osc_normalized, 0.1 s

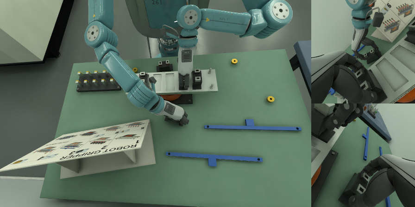R 626 16 43, 1 0 -100, 34 94 0, 56, tips 15 11 125, 21 82 125, 4 82 126. L 479 56 118, 0 0 -100, -100 0 0, 52, tips 16 -12 125, 22 -79 125, 5 -79 125. Base. Camera 808 22 678, -36 -13 -92, -2 99 -13

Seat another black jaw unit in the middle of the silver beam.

[0.000, 0.000, 0.000, 0.000, 0.000, 0.000, 0.23, 0.001, 0.009, 0.000, 0.000, -0.011, 0.000, 0.000, -0.016, 0.000, -0.001, 0.001, 0.020, 0.000, 0.000, 0.000, -0.13, 0.000, 0.000, 0.000, 0.001, -0.006, 0.000, 0.000, 0.000, 0.000, 0.000, 0.000, 0.000]
